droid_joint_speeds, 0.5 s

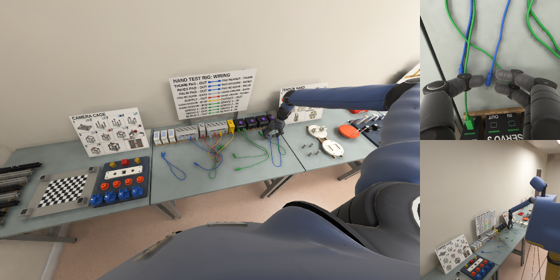R joints 82 62 -115 83 -57 0 32, 709 -628 23, 1 0 -100, 19 98 0, 18, tips 0 -21 159, 15 19 160, -15 20 160. Torso joints 868. Base. Head -12 52. Camera 130 -26 877, 60 -12 -79, -21 -98 -1

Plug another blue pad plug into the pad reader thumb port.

[-0.02, -0.01, 0.00, -0.02, 0.01, -0.01, 0.01, 0.88, 0.000, 0.000, 0.000, 0.000, 0.000, 0.000, 0.000, 0.000, 0.000, 0.000, 0.000, 0.000, 0.000, 0.00, 0.00]
